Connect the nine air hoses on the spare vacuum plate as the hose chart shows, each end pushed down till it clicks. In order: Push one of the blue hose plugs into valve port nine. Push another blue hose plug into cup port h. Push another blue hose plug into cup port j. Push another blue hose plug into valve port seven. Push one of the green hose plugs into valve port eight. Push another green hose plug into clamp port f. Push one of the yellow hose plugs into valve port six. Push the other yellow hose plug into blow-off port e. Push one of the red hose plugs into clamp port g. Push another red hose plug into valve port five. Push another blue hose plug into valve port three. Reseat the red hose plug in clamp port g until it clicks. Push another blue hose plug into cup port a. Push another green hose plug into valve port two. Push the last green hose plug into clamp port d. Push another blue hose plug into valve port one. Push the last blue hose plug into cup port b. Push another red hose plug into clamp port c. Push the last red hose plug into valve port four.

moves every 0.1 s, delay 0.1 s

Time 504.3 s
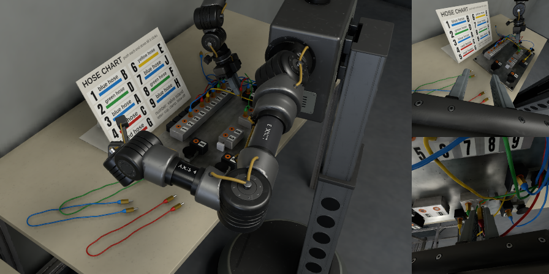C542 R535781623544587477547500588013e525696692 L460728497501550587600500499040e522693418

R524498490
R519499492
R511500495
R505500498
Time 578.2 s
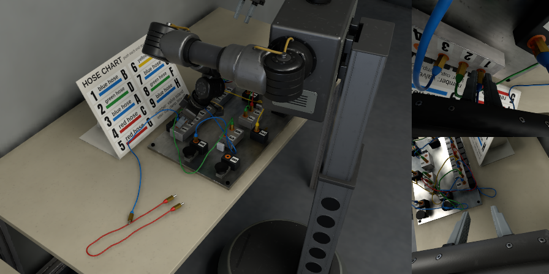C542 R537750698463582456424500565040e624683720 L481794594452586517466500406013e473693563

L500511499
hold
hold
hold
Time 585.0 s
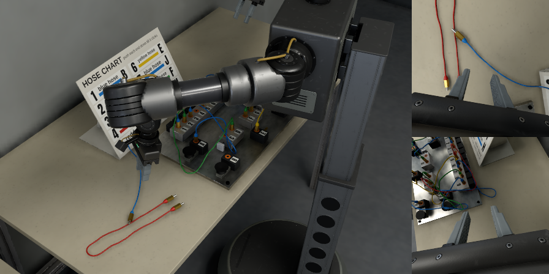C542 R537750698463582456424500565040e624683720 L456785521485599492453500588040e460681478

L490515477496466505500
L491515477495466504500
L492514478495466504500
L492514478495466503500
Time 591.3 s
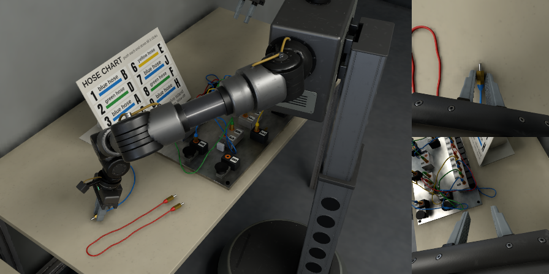C542 R537750698463582456424500565040e624683720 L423808501470594486458500591019e464699470

L500499500496500508500
L500498500493500514500
L500498500491500520500
L499497500489500524500
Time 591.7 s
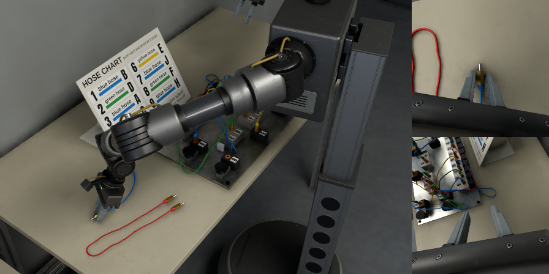C542 R537750698463582456424500565040e624683720 L423808500463591483458500591019e464700471

L499497500488500526500e502530514
L499498500488500526500
L500499499489500524500
L500498501492501519500
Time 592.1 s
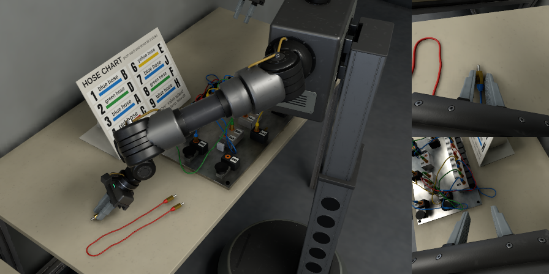C542 R537750698463582456424500565040e624683720 L423807500434568469458500591019e464710477

L500499500494500514500
L500500500497500508500
hold
hold
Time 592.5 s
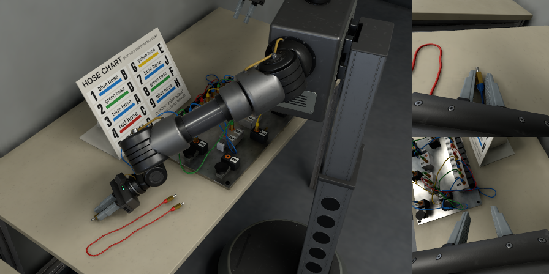C542 R537750698463582456424500565040e624683720 L423806501422551464459500591019e467720481

L500501498
L501502497499500500481
hold
hold
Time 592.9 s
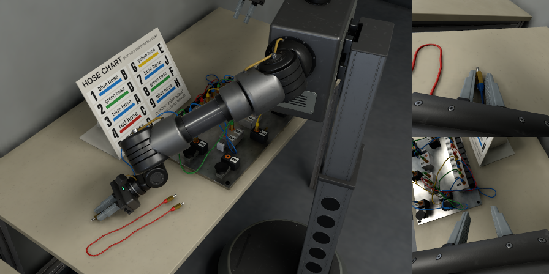C542 R537750698463582456424500565040e624683720 L423807500421550464459500591019e467720481

hold
hold
hold
L500493501501500499500
L502484504501501497500
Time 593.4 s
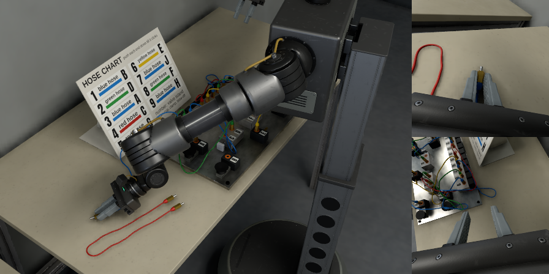C542 R537750698463582456424500565040e624683720 L423807500421550464459500591013e467720481

L505473512503502492500
L510466521506505486500
L515462533509507479500e495477489
L522462542510509474500e483457503
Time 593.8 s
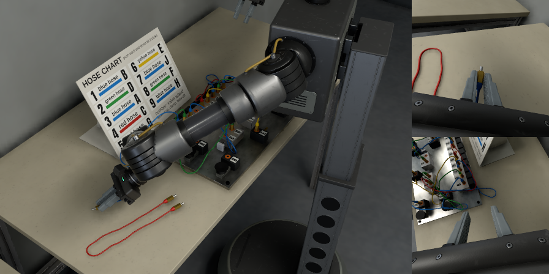C542 R537750698463582456424500565040e624683720 L425798504426559469462500592013e469718474

L530464548509509471500e477445515
L537466550508510470500e479439522
L544466550507509471500e480436525
L549467547506509472500e485436529
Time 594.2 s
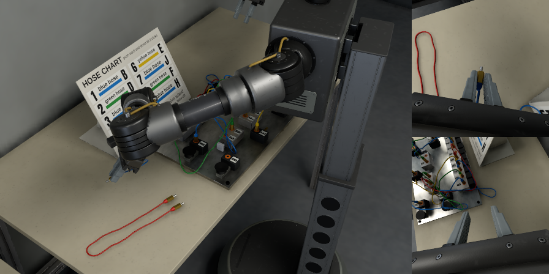C542 R537750698463582456424500565040e624683720 L436784522449585486474500597013e461699477

L555468543505508473500e489437534
L559470540504508474500e494443531
L561471536503508476500e498460528
L564474533502507477500
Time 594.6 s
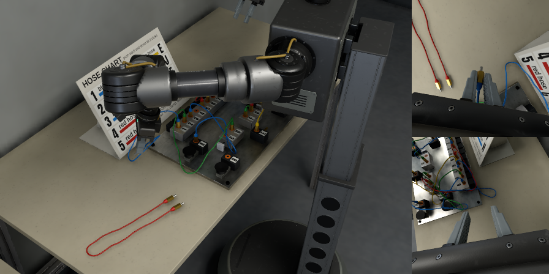C542 R537750698463582456424500565040e624683720 L456771539480598497485500599013e457675489

L567479529501507477500
L570485526501507477500
L574492522501507477500
L576496517501507477500
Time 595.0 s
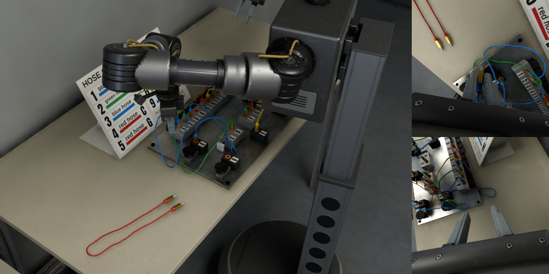C542 R537750698463582456424500565040e624684720 L482763551510600500495501600013e456670499

L576500512500507477500
L571505508500507478500
L559518504499506481500
L544532502499504485500
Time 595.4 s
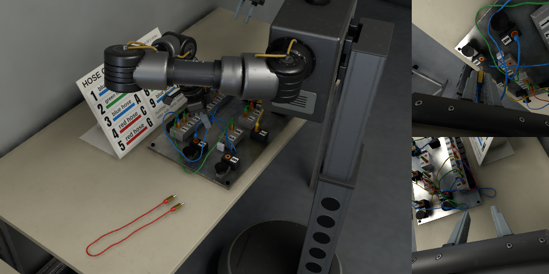C542 R537750698463582456424500565040e624684720 L510763556538593498505501600013e455678507

L525545501
L511551500500500497500
L503544499501500499500
L501531499
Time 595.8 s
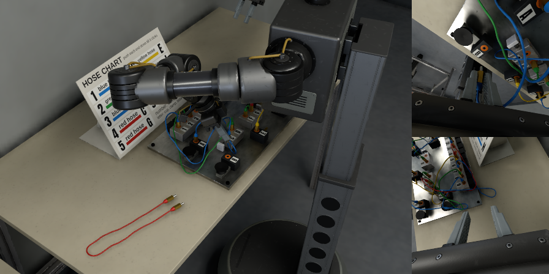C542 R537750698463582456424500565040e624684720 L522778557550587495508501600013e456697512

L500516500
L500506500
hold
hold
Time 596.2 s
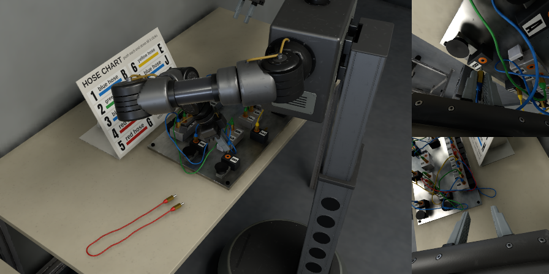C542 R537750698463582456424500565040e624684720 L522787557550586496508500600013e457704512

L500501500
L500503500
L501505499
L500506500
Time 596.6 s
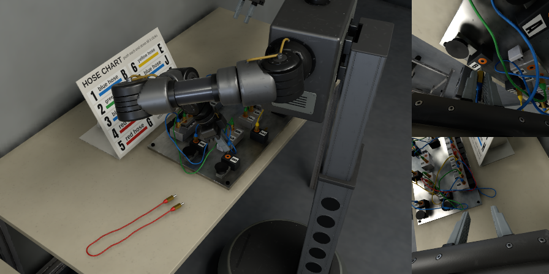C542 R537750698463582456424500565040e624684720 L522788557550586496509500600013e457704512

L500506500
L500506500
L500506499
L500506500
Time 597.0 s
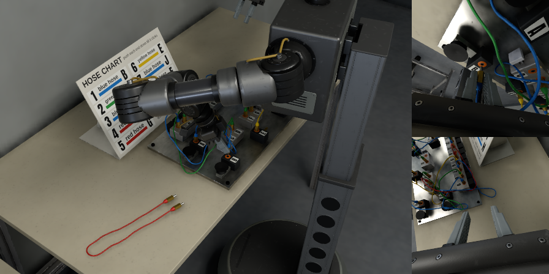C542 R537750698463582456424500565040e624684720 L522790557550586496508500600013e458706512

L500506500
L500506500
L500506500
L499506499
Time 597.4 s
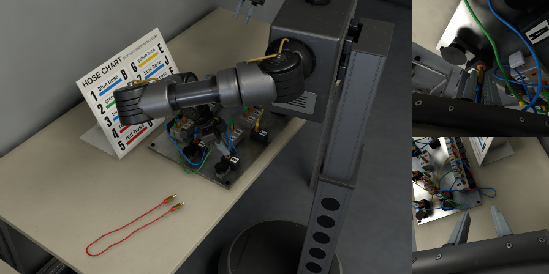C542 R537750698463582456424500565040e624684720 L522792557551586496509500600013e458708512

L499507499e501500504
L499508499e501500504
L499508499e501502502
L499509499e502506502
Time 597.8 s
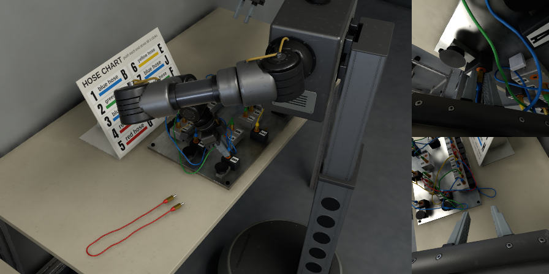C542 R537750698463582456424500565040e624683720 L522794557551586496509500600013e458708512

L499510499e502507501
L499511499e502507501
L499509499e502506501
Le502507502
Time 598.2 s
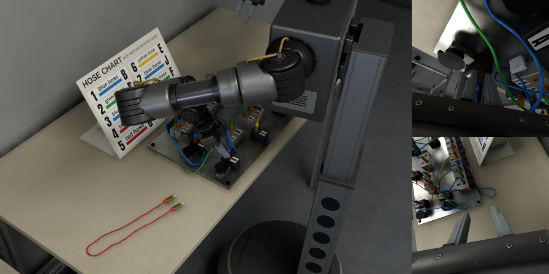C542 R537750698463582456424500565040e624683720 L522795557551586496509500600013e459709512

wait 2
L499507499
L499504499
L499501499
L499499499
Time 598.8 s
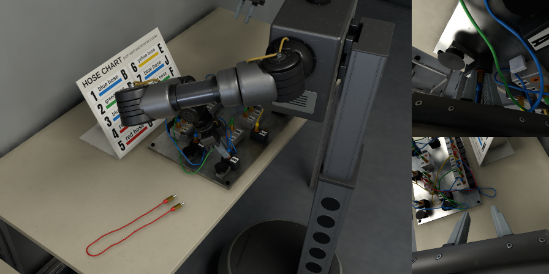C542 R537750698463582456424500565040e624683720 L522795557551586496509500600013e459709512

L499498499
hold
L499498499499500501500
hold
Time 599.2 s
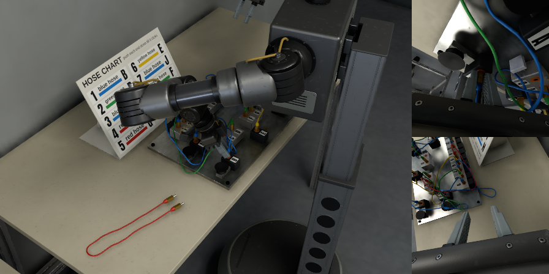C542 R537750698463582456424500565040e624683720 L522795557550586496508500600013e459709512

hold
hold
L500500500500500500500
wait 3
L500500500500500500510
L500500500500500500509
hold
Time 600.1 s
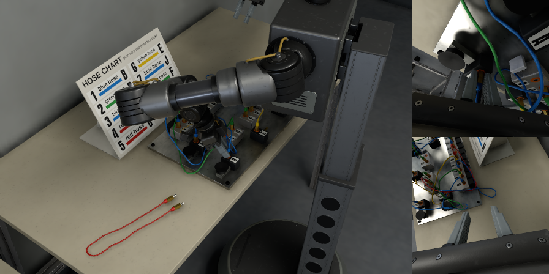C542 R537750698463582456424500565040e624683720 L522795557550586496508500600013e459709513

hold
L499498499
L496492499
L492484500
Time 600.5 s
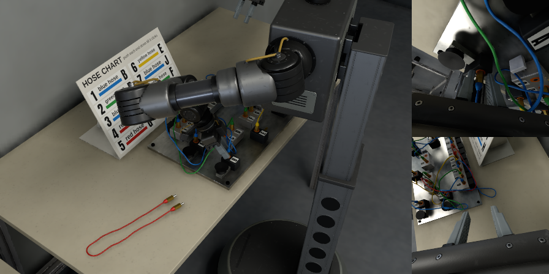C542 R537750698463582456424500565040e624683720 L522795557550586496508500600022e459709513

L488474501
L487466501
L489458501
L492455500
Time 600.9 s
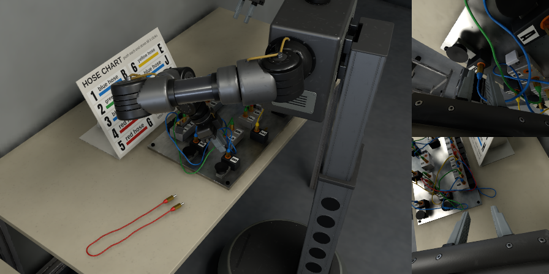C542 R537750698463582456424500565040e624683720 L518786557550587496508500600022e457701511

L496455500
L499462499e496468499
L500472500
L501483500
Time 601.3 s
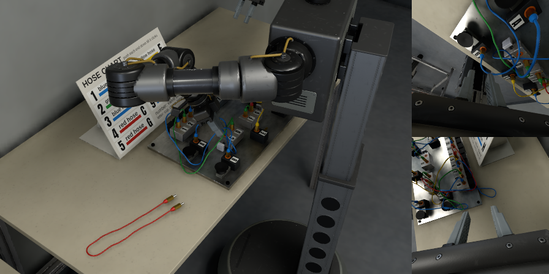C542 R537750698463582456424500565040e624683720 L516769557550587496508500600022e455688508

L500492500
hold
hold
hold
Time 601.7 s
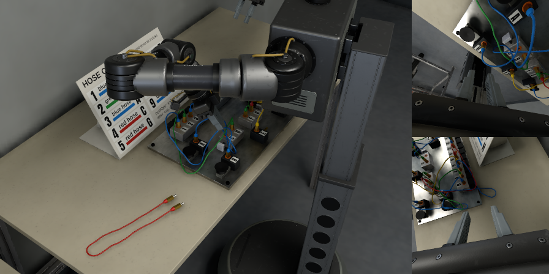C542 R537750698463582456424500565040e624683720 L516764557550587496508500600022e455684508

L497501500500496502518
L492501501500492504500
L485501502500484506500
L479501502500478509500
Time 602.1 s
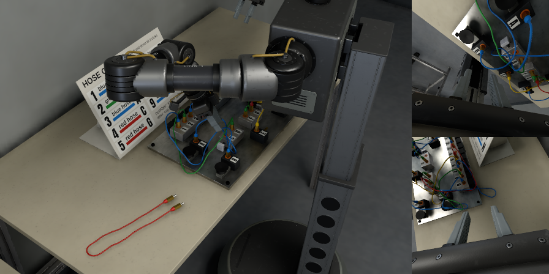C542 R537750698463582456424500565040e624683720 L514764558547588499501501600040e455684507

L473501501498472511500
L471501500497470512500
L469501499496469512500
L468501498495469511500
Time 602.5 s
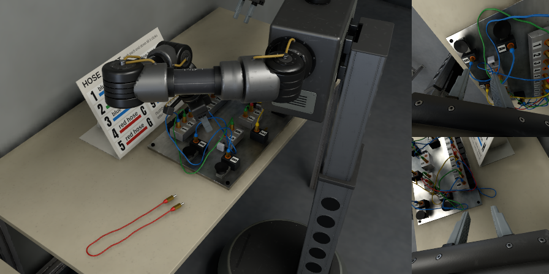C542 R537750698463582456424500565040e624683720 L504765558532594511464501593040e455682499

L468501496493469511500e500486499
Re500500500 L468501493492469510500e500485503
L470500491491469509500
L470499489491469508500
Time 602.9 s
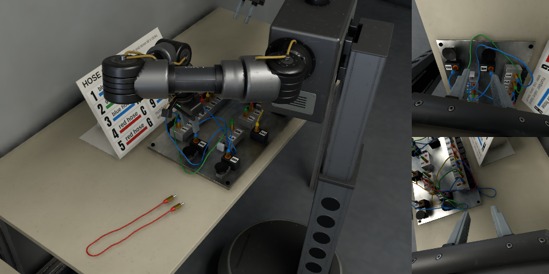C542 R537750698463582456424501565040e624684720 L493765556515598512432501573040e455678497

L471501486489469508500
L473500485489470506500e502478516
L474501484488469505500e502477518
L476502483488469504500
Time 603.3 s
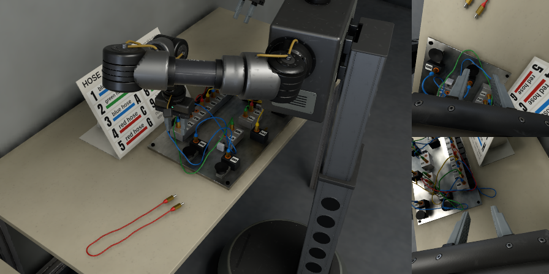C542 R537750698463582456424500565040e624683720 L480765551501600500406501534040e455672501

L478505481487469502500
L480508480487469501500e500494511
L482512478487469499500e500496510
L484514478488469498500e500503508
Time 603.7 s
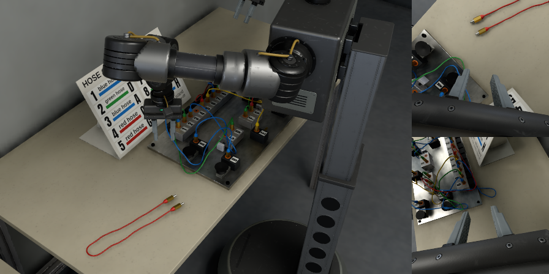C542 R537750698463582456424500565040e624683720 L471768543502599483400501492040e456668505

L487515479488470497500
L488514479488470496500
L491515478489469494500
L493515478489469493500
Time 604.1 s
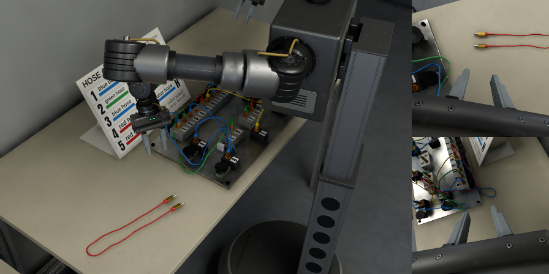C542 R537750698463582456424500565040e624683720 L466773535517594471413501452040e455671506

L496515479490469492500
L497514480491470492500
L499514480492469491500
L500514482494469490500
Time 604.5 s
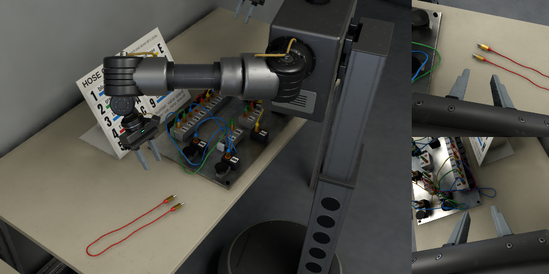C542 R537750698463582456424500565040e624683720 L464779527540587471441500419040e455680503

L502514482495469489500
L503513484496470488500e504521484
L504513485497470488500e505521482
L504514486498469488500
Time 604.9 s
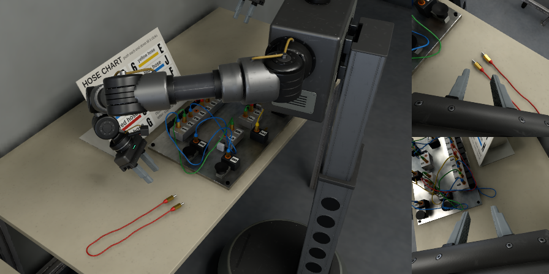C542 R537750698463582456424500565040e624683720 L465785520562577487479500402040e456689497

L504514487500469488500
L505513488501469488500
L505513489503469488500
L505513490504469488500
